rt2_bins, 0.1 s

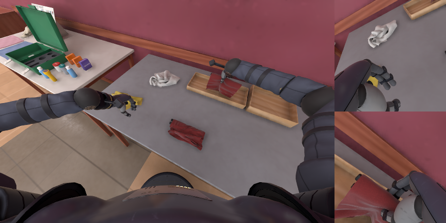R 717 -364 112, 15 -9 -98, 85 -50 18, 11, tips 15 30 124, 24 55 125, 6 57 125, -10 43 56, -22 42 51. L 457 186 117, -6 -17 -98, -95 31 0, 25, tips 15 -27 124, 23 -67 125, 6 -67 125, -10 -40 66, -21 -39 60. Base. Head 0 54. Camera 123 0 584, 58 0 -81, 0 -100 0

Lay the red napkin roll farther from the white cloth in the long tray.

0 128 128 128 128 128 128 255 128 128 128 128 128 128 128 128 128 128 128 128 128 128 128 128 128 128 128 128 128 186 128 128 128 128 128 128 128 128 128 128 128 128 128 128 128 128 128 128 128 128
